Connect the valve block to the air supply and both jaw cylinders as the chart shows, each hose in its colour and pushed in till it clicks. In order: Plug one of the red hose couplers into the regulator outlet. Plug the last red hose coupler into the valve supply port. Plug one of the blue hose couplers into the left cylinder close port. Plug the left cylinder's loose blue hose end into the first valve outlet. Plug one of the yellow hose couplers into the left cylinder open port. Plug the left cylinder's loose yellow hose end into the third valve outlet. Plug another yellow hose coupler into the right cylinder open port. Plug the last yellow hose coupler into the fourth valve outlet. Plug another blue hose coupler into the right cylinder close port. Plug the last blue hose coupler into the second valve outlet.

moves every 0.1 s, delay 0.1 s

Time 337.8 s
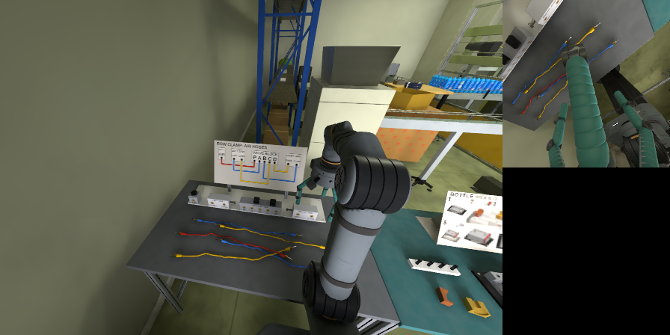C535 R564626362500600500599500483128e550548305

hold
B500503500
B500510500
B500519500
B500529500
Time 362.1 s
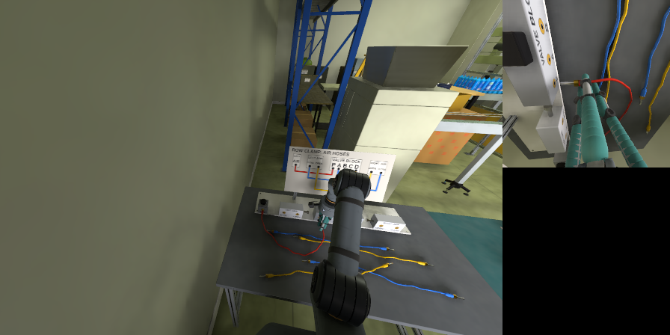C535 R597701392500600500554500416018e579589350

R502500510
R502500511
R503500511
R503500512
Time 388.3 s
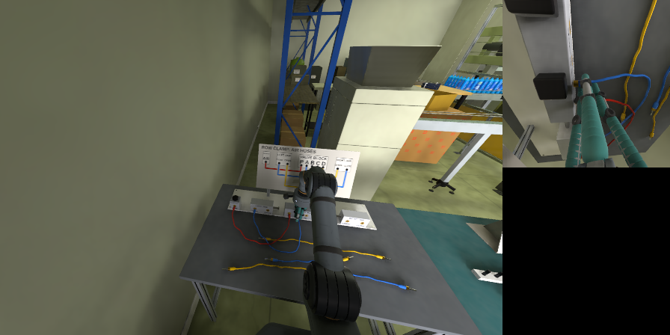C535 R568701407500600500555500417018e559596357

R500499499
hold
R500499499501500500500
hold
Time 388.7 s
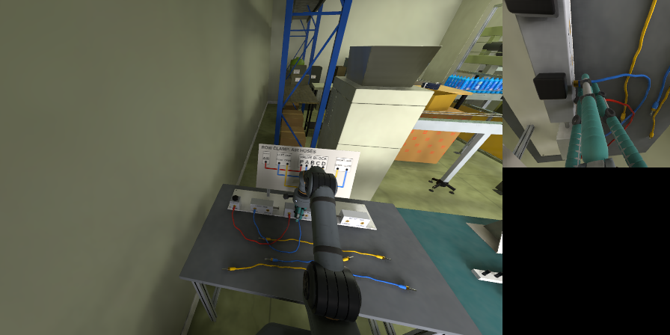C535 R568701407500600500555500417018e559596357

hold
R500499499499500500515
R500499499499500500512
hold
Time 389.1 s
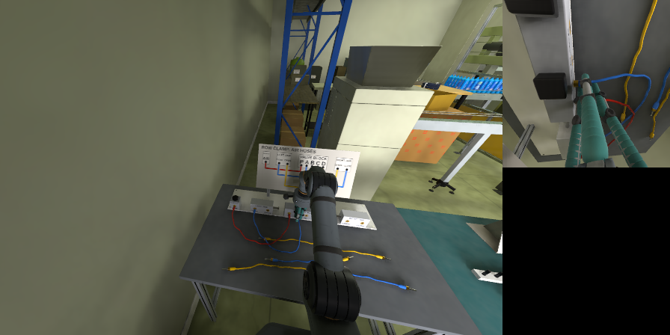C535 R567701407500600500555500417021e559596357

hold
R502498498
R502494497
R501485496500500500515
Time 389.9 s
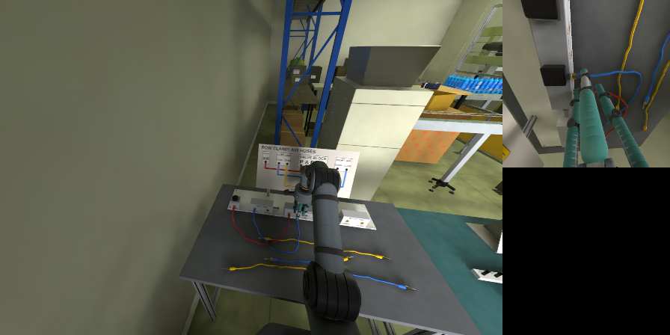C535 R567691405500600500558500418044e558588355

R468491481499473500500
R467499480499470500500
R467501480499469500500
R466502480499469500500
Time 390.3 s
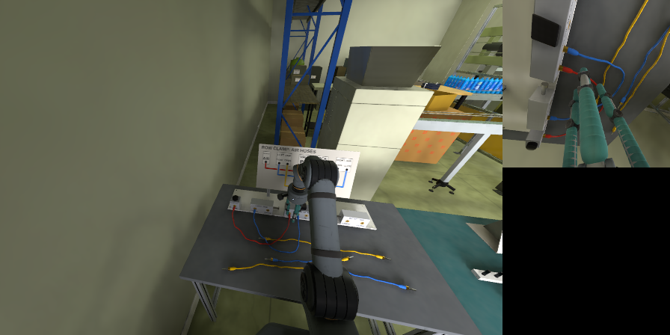C535 R554686397501600500584500446045e550578349

R466503480500469500500
R466504480500468501500
R467506481499469501500
R470509483499470500500
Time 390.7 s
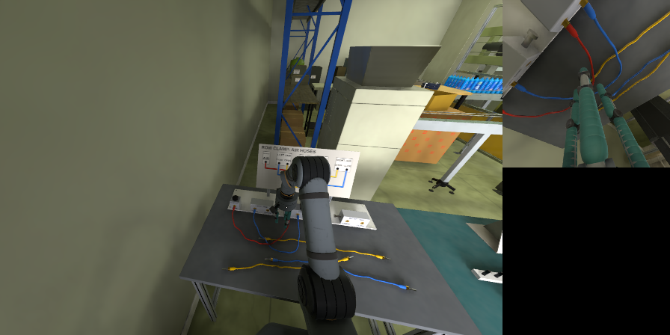C535 R539687388501600501600500492045e542572345

R474511484499470500500
R480511487499473500500
R488508491500480500500
R494505496500488501500
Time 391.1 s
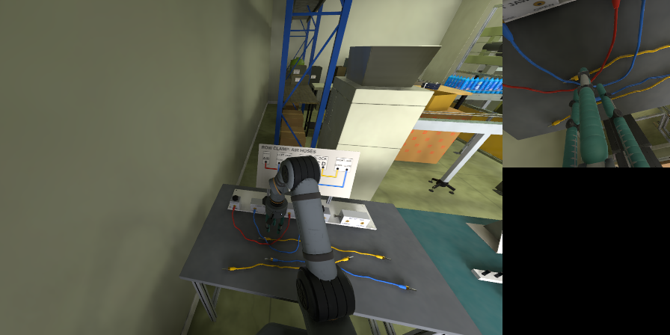C535 R528692381501600500593499536045e534572344

hold
hold
R500500500500500500500
hold
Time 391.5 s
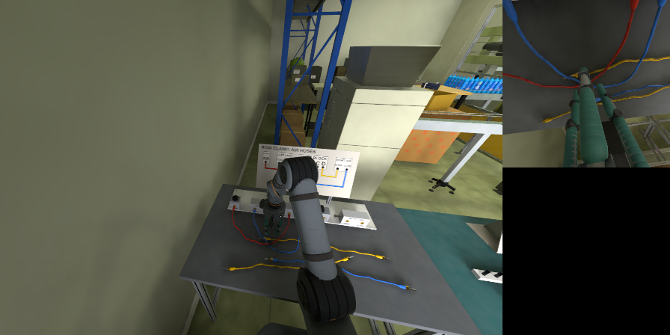C535 R526693380500600500589499546045e533572344

hold
R500502500500495500500
R500504501500488500500
R500506502500479500500
R500507502500472500500
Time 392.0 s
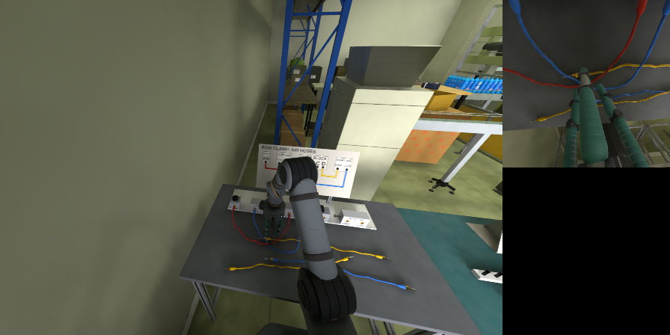C535 R526694380500600500582499557045e533573345

R500508502500469500500
R500509502500469500500
R500509502500470500500
R500509500500473500500
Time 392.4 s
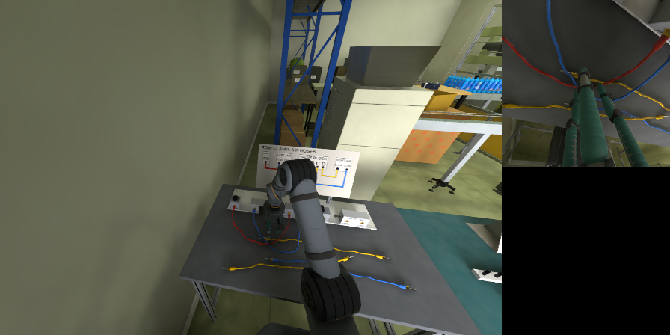C535 R526698381500600500547499588045e534576347

R500509500500482500500
R500508500500491500500
R501509500
R501509501
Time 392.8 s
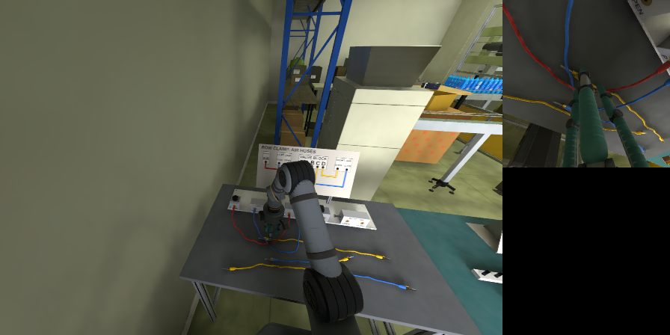C535 R526702381500600500525500597045e534579349

R501509500500500500500
R500509500
R500510500
R500510499
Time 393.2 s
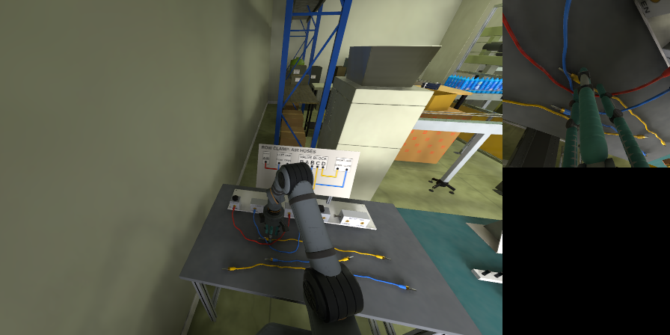C535 R527706381501600500525500597045e534582351

R500509500
R500507500
R499505500
R499503501
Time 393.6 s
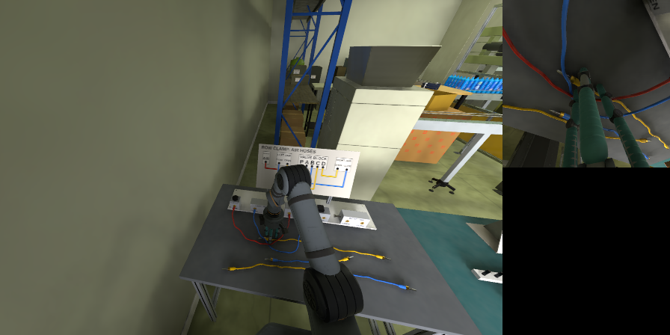C535 R527710381501600500525500597045e533585352

R500501504
R500500507
R500500510
R500499513
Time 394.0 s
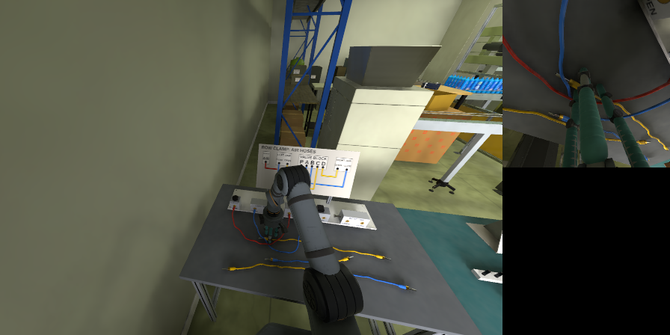C535 R526710383501600500525500597045e533586353

R500499515
R500500515
R501501512
R500500508
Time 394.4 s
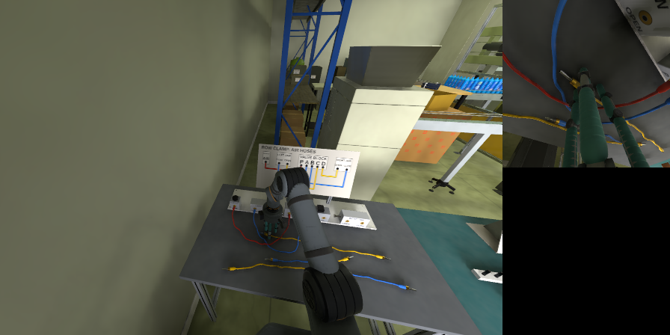C535 R527710390501600500525500597045e534589354

R500497504
R500495501
R500492499
R500489498
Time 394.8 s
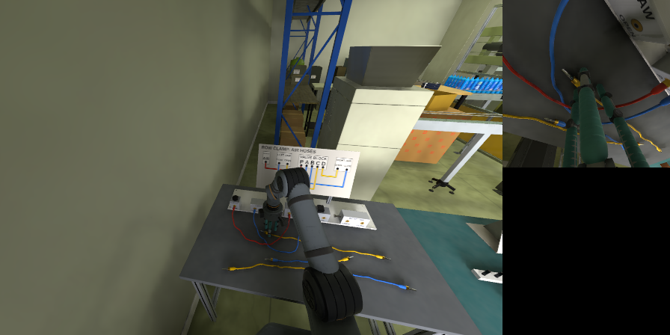C535 R527708391501600500525500597045e534589355

R500488498
R500489498500501500500
R500489499500506500500
R500489499499513500500
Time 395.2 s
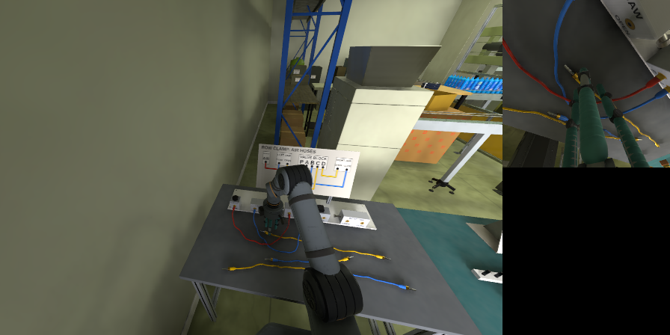C535 R527703390500600501527499596045e534585353

R499488499499522500500
R498488498500530500500
R497489497500533500500
R497490497500534500500
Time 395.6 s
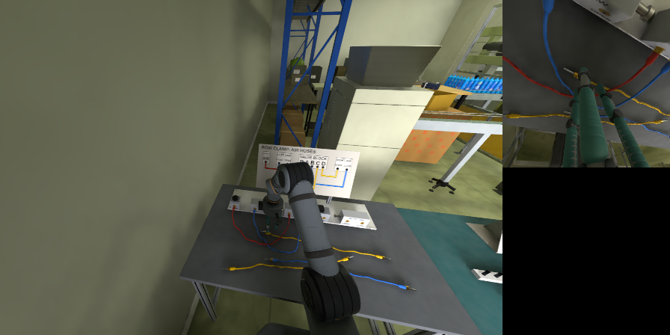C535 R526698389500600500560500580045e534581351

R497490497500534500500
R498491497500532500500
R498493497500525500500
R499496497499517499500
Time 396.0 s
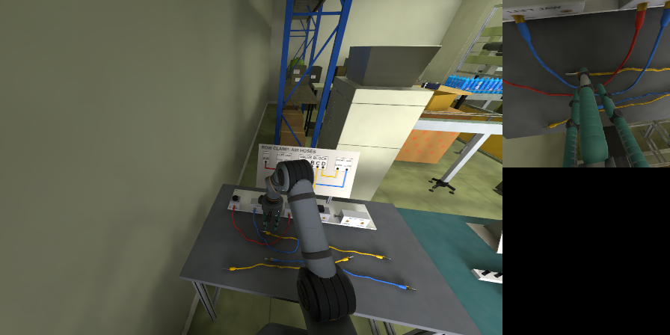C535 R525694388500600500591500542045e533578348

R499498499499508499500
R499500501500502500500
hold
hold
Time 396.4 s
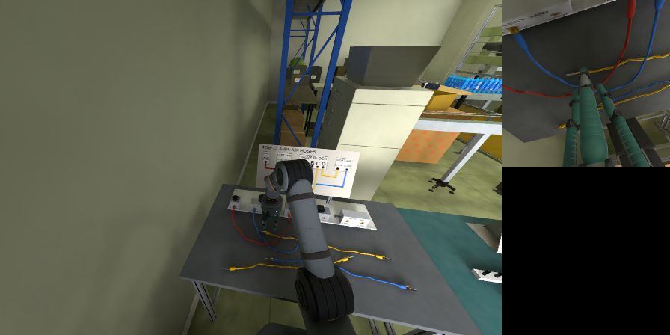C535 R524693388501600500595499531045e532577348

R501505498500502500500
R501512496500505500500
R501521495500507500500
R501527494500508500500
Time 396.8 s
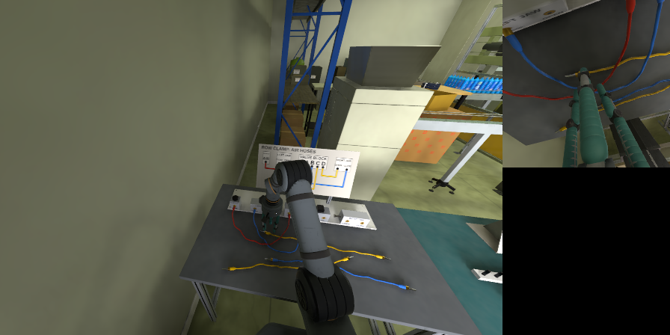C535 R525697387501600500596500527045e532578349

R501528495500506500500
R501524497501503500500
R501517499
R501510500
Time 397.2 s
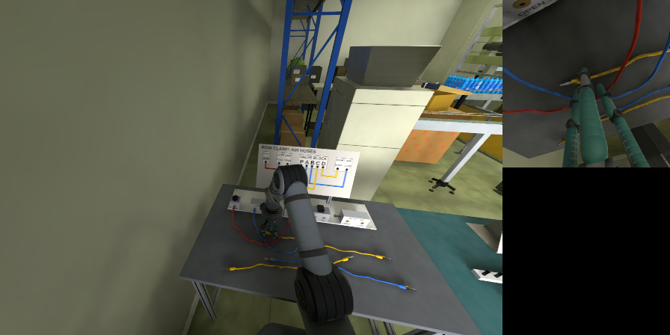C535 R525708385501600500598499519045e531585352

R500504500
R500501500
hold
R500500500500500500468
hold
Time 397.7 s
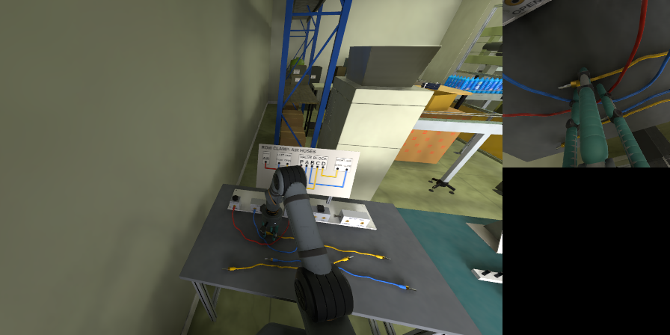C535 R525710385501600500598499519045e531587353

hold
hold
hold
hold
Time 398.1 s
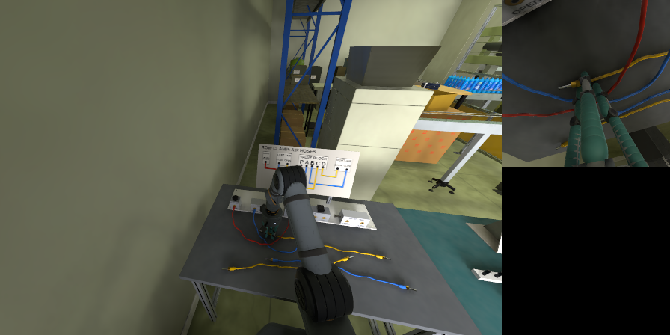C535 R525710385501600500598499519024e531587353

hold
hold
R500500500500500500492
hold
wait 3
